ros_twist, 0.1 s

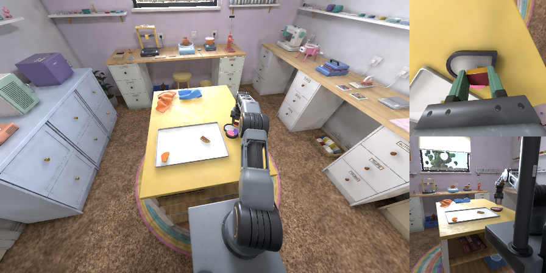R 643 -183 72, 0 0 -100, -55 -83 0, 39. Base. Camera -3 153 701, 66 -11 -74, -17 -98 0

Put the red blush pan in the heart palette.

twist: {linear: {x: -0.005, y: -0.052, z: -0.031}, angular: {x: 0.00, y: 0.00, z: -0.46}}
gripper: {position: 0.035}
cmd_vel: {linear: {x: 0.000, y: 0.000}, angular: {z: 0.00}}
